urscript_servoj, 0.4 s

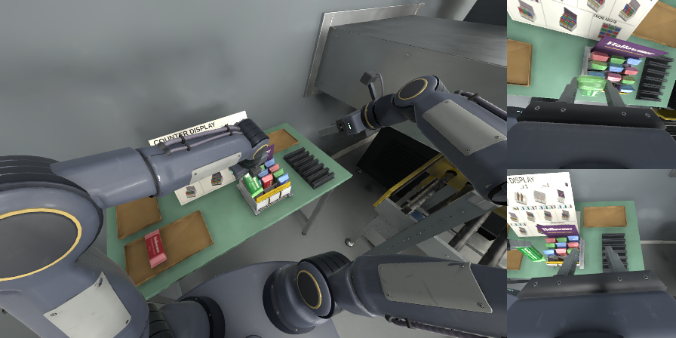R joints -1 -15 -21 98 8 56 -51, 414 -377 1216, 67 22 -71, 33 -94 1, 52. L joints -53 33 -1 90 -31 60 87, 412 -104 1092, 36 -5 -93, 33 -93 18, 49. Torso joints 523. Base. Camera 47 -22 1535, 64 -18 -75, -27 -96 0
servoj([-0.0211, -0.2645, -0.3728, 1.7102, 0.1468, 0.9789, -0.8860]) # right
rq_move(134) # right
servoj([-0.9331, 0.5770, -0.0193, 1.5785, -0.5419, 1.0485, 1.5112]) # left
rq_move(141) # left
set_torso([0.523])
set_base([0.000, 0.000, 0.0000])

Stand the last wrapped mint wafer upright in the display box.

servoj([-0.0214, -0.2655, -0.3704, 1.7118, 0.1457, 0.9775, -0.8838]) # right
servoj([-1.2445, 0.8208, -0.1235, 1.3736, -0.8180, 1.1961, 1.7480]) # left
rq_move(164) # left
set_base([0.000, 0.000, -0.0004])
